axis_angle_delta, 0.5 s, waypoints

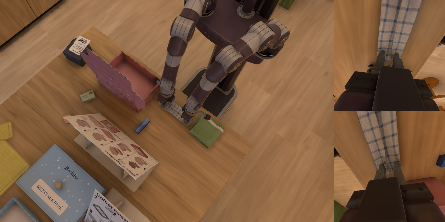R 491 -70 17, 3 0 -100, 100 0 3, 26. L 489 87 16, 3 0 -100, -100 0 -3, 26. Base. Camera 968 264 1355, -31 -20 -93, -63 78 4

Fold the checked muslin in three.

right position: 0.5 0.0 0.0; gripper: 3.2
left position: 0.5 0.0 0.1; gripper: 3.2
base: 0.0 0.0 0.0
